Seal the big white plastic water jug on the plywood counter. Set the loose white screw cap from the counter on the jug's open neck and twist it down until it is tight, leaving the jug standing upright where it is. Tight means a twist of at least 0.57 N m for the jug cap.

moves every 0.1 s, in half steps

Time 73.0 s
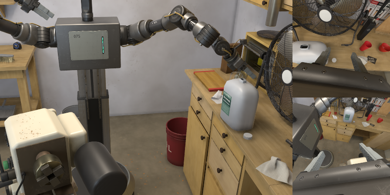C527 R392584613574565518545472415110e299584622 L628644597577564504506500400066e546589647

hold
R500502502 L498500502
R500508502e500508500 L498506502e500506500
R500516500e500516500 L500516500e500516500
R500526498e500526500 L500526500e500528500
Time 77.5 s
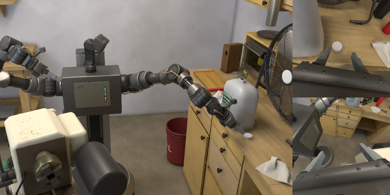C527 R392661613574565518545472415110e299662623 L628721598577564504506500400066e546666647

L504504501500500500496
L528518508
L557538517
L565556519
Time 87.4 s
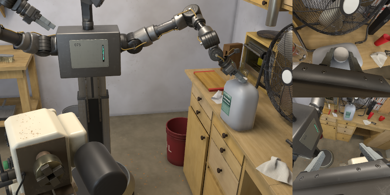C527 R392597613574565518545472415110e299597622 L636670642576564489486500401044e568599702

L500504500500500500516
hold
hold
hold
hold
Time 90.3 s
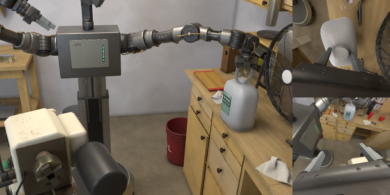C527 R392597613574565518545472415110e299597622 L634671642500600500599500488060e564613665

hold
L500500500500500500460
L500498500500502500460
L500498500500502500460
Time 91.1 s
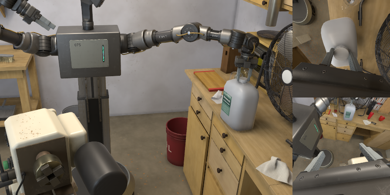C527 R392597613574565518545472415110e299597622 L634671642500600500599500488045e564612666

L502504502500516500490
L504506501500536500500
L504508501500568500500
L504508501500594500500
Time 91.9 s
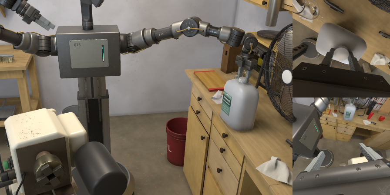C527 R392597613574565518545472415110e299597622 L634671642500600500539500408045e564606670

L506512501500614500500
L506514501500612500500
L506516501500614500500
L508516500500612500500
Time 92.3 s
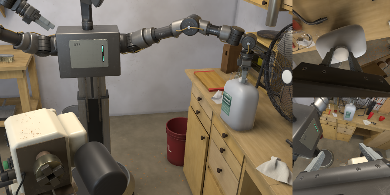C527 R391597613574565518545472415110e299597622 L634672642501600500466500406045e564605671

L508518500500614502500
L508520500500614502500
L508522500500614500500
L508522500500614500500
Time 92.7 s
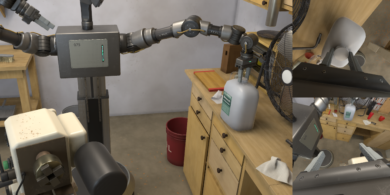C527 R391596613574565518545472415110e299597622 L634672642501600500411501455045e565607673

L508524500500612502500
L510526500500612502500
L510526500500612500500
L510528500500612500500
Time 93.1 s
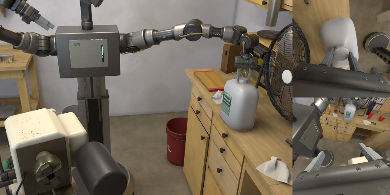C527 R391597613574565518545471415110e299597622 L634672642500600500404501528045e568613675

L510530500500614500500
L512532499500614500500
L512532499502608500500e509532504
L512534499502602500500e506524501
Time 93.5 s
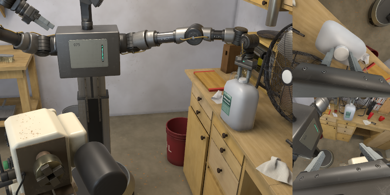C527 R391597614574565518545471415110e299597622 L634672642501600500448501585045e571619677

L512534499500588500500e504512499
L512534499500568502500e502512502
L512534499500540502500
hold
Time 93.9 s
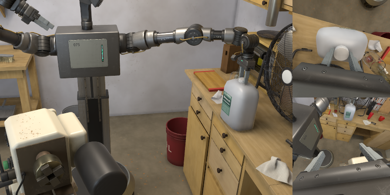C527 R390597614574565518545471415110e299597622 L634672642501600499483501599044e571620677

L512534499500508502500
hold
hold
hold
L512534499500518502500e502506500
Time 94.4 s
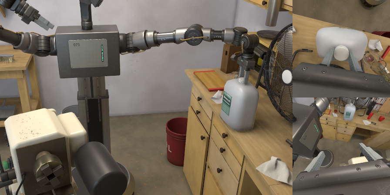C527 R391597614574565518545471415110e299597622 L634672642501600499484501599044e571620677

L512536499500532502500e500502500
L513538501502542502500
L515538501502540502500
L515538501500530502500e504512499
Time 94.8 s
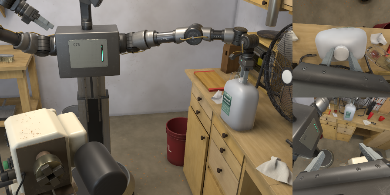C527 R390597614574565517545471415110e299597622 L634672642501600500504500600045e571619676

L512538499500518502500e502508500
hold
hold
hold
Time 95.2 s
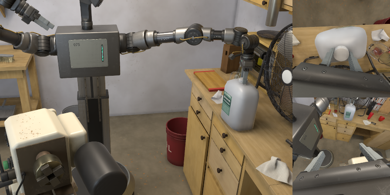C527 R391596614574565518545471415110e299597622 L635673642501600500510500599045e571619676

L506522501500502502500
L502510502500500502500
L500504502
L498498500500500502515
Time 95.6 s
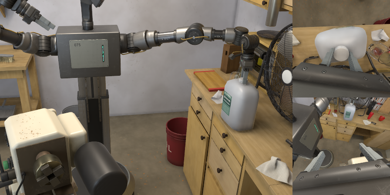C527 R392597613574565518545472415110e299597622 L635673642501600500510500599045e571617677

L498498500500500502510
hold
hold
L498500500500496500500
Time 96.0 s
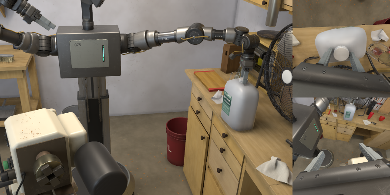C527 R392596613574565518545472415110e299597622 L635672642500600500510500599055e571617677

L498498500500478500500
L500496500500462500500
L500498500500468500500
hold
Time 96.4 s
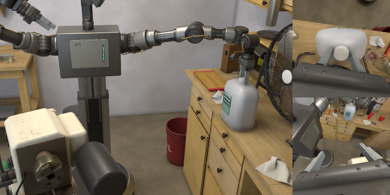C527 R392596613574565518545472415110e299597622 L635672642500600500493500600055e570615676

hold
L500498500500500500460
L500500500500500500460
L500500500500500500460
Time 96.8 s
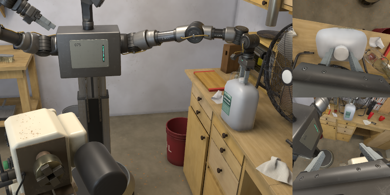C527 R392596613574565518545472415110e299597622 L635672642500600500491500600045e570615676

L500500500500500500460
L500500500500500500490
L500500500500500500490
L500502502500500500490
L502510502
L506520501
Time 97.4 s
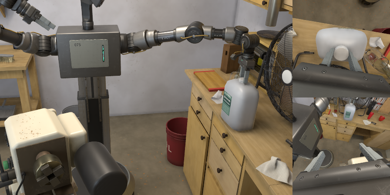C527 R392596613574565518545472415110e299597622 L634672642500600500491500600044e570615676

L508528500
L512536499
L512538499500508500500
L513540501500516502500
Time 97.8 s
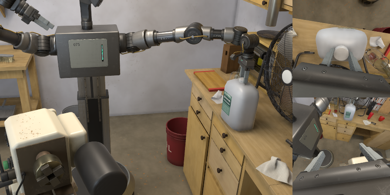C527 R390597614574565517545471415110e299597622 L635672642501600499493501600044e570618676

L513540501500530502500
L513538501500538502500
L513538501502532502500
hold
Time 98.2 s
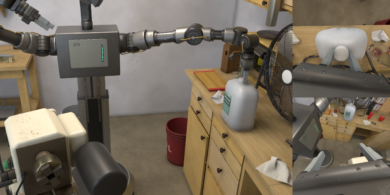C527 R391597614574565518545471415110e299597622 L635672642501600499509501600044e571619677

hold
hold
L504524501501504504500
L500512502501500504500
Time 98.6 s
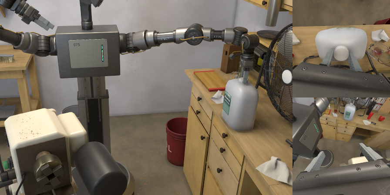C527 R391597613574565518545472415110e299597622 L635672642501600499509501600044e571619677

L498504502
L496498501500502502522
hold
hold
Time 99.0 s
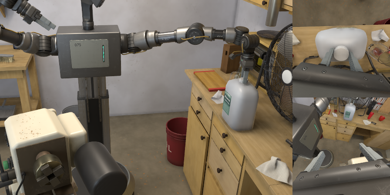C527 R393596613574565518545472415110e299597622 L635672642501600499509501600054e571617677

hold
hold
hold
L498496502500500502522
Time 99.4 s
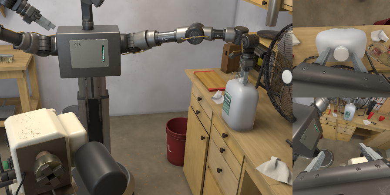C527 R392596613574565518545472415110e299597622 L634672642500600500510500600073e571617677

L495474503
L485448505
L464430514
L445430522502500498500
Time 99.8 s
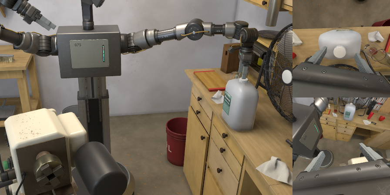C527 R393596613574565518545472415110e299597622 L630662643500600500510500600088e569612678

L436444528
L438462527
L440478525501500504500e452432465
L438484526e424418432
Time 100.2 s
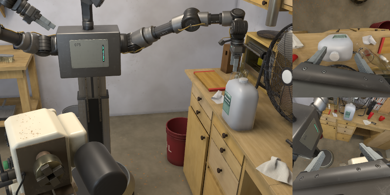C527 R392596613574565518545472415110e299597622 L619655648500600500510500599088e563598677

L436484526e409418417
L451484521500498500500
L473490510
hold
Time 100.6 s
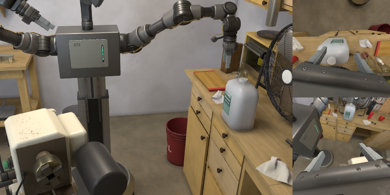C527 R391597613574565518545472415110e299597622 L611652651500600500509500600088e550587665

hold
L507506503
hold
L496498499
